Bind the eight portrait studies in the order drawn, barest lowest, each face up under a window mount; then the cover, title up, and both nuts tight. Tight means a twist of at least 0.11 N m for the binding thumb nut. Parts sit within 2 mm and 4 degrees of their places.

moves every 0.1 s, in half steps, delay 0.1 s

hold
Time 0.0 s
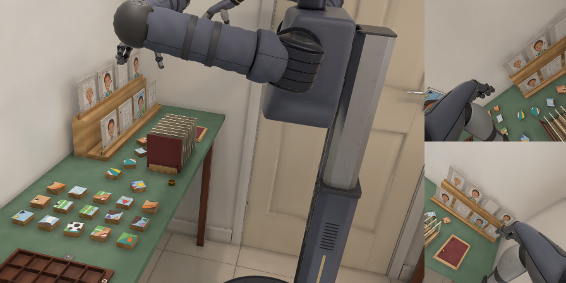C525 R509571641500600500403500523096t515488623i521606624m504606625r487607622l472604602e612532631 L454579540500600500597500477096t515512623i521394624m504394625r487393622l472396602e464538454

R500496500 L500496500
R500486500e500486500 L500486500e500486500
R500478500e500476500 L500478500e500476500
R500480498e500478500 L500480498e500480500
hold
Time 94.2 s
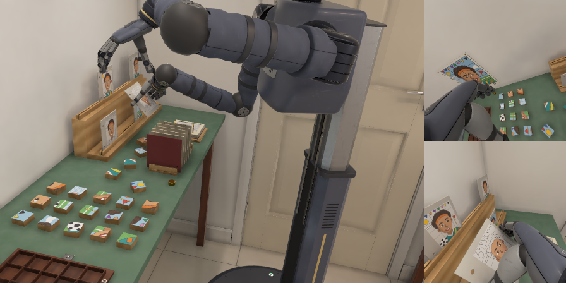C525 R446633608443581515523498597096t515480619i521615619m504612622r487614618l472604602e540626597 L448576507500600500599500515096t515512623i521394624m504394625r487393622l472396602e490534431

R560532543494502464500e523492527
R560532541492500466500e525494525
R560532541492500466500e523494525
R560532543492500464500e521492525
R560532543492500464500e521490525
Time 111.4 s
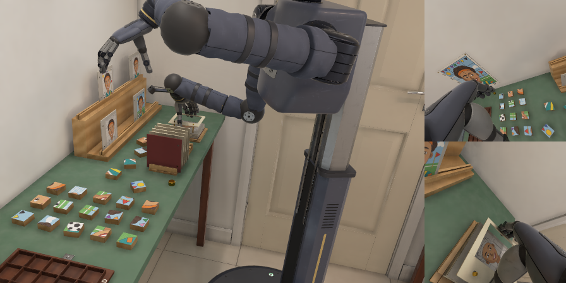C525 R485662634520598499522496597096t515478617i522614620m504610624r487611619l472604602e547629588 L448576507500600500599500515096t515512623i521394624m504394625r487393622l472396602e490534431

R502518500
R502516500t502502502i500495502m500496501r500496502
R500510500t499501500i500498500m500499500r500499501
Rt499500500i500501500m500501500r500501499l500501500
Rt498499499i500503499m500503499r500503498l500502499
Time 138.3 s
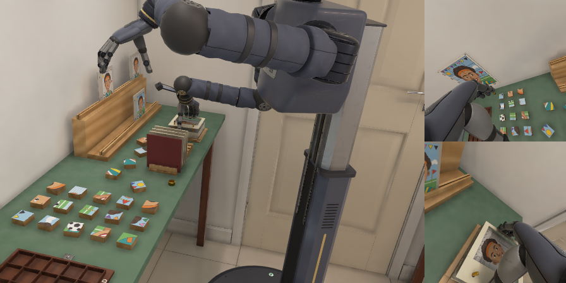C525 R484664634498600502522498597096t515479619i522614620m504612622r488613618l472606601e560622605 L448576507500600500599500515096t515512623i521394624m504394625r487393622l472396602e490534431

Rt500499500i500501500m500501500r500501499l500501499
Rt500497498i500502499m500502498r500502499l500502498
Rt499496498i500503498m500503497r500503498l500504497
Rt499496497i500504497m500504497r500504497l500506496
Rt500496497i500506496m500507496r500506496l500511492
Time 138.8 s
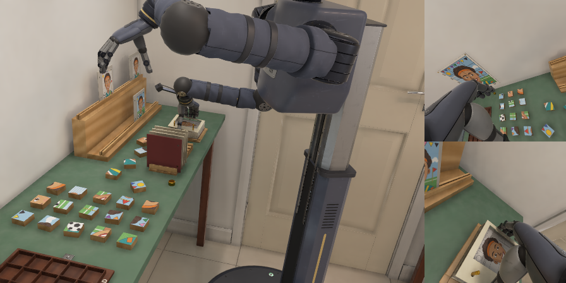C525 R484665634498600502522498597096t514475616i522617618m504616620r488617616l473607600e560622605 L448576507500600500599500515096t515512623i521394624m504394625r487393622l472396602e490534431

Rt500498498i499504497
Rt501499499r500503498
Ri499500500m500501499l499504496
Ri500499500l499503497
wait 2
R500478500t500501500
R500456502t500500499i500501499m500501499r500501499l499503497e497492516
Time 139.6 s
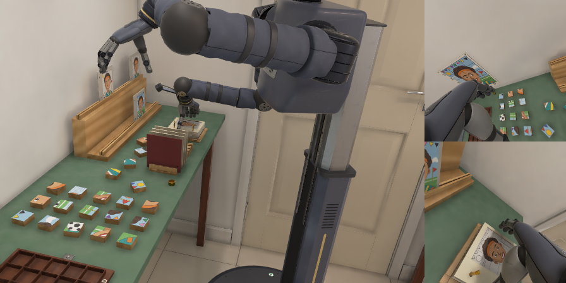C525 R484664634499600502522498597096t515473614i521620615m504621616r488621612l472615594e560622605 L448576507500600500599500515096t515512623i521394624m504394625r487393622l472396602e490534431

R494444508502500506500t500499499
R487444515503500512500t500497499i500502499m500502499r500501499l499504497
R477452525505500520500t501498499m500501499
R466462534507500528500
R462470540508500534500
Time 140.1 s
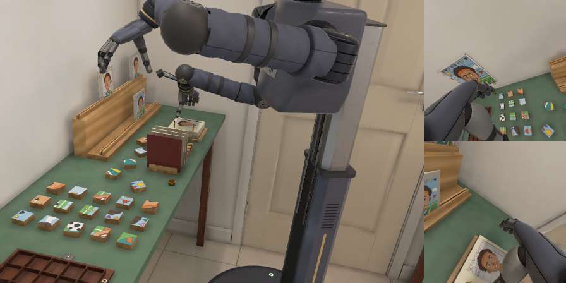C525 R479650638486599505522498597096t515472613i521622614m504623615r487623611l471618591e559621609 L449576507500600500599500515096t515512623i521394624m504394625r487393622l472396602e490534431

R462472542508500534500e512496507
R464472542508500534500e510496506
R462472542508500534500e508498502
R462472540508500536500e506500498
R462472540510500537500e502500498
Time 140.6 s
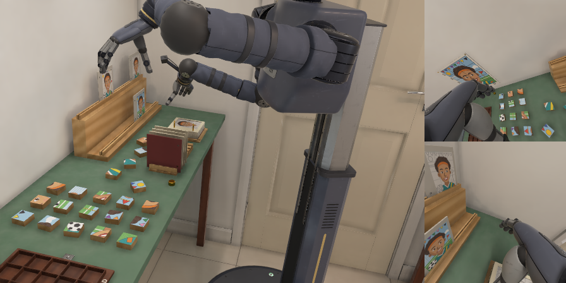C525 R467642650456589512523498597096t514471613i521622614m504623615r488623611l471619591e561620609 L449576507500600500599500515096t515512623i521394624m504394625r487393622l472396602e490534431

R462474542510502535500e500502496
R460474542508502534500e494502496
R460474540508500534500e492504496
R462474540508500534500e490506496
R462474542508500536500e486506493
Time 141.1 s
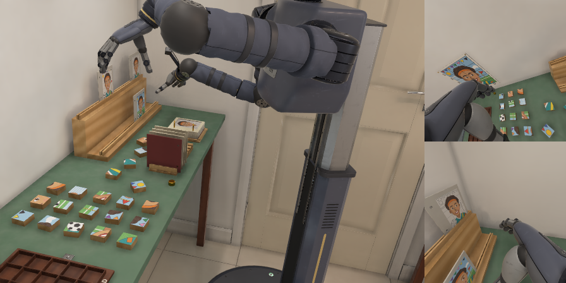C525 R455634661430569519524498597096t514471613i521622614m504623615r488623611l471619591e559621609 L448576507500600500599500515096t515512623i521394624m504394625r487393622l472396602e490534431

R460476542508500536500e480506491
R460476542508500534500e472506491
R460476540508500534500e467508488
R458476542508502536500e459510484
R458476542508502536500
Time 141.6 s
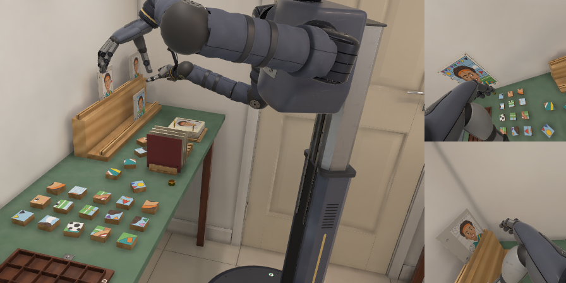C525 R444626673411541522524499597096t514471613i521622614m504623615r488623611l471619591e551622607 L448576507500600500599500515096t515512623i521394624m504394625r487393622l472396602e490534431

R458476542508502534500
R460478540508500532500
R464482534507500528500
R473486527505502522500
R485492513503502512500
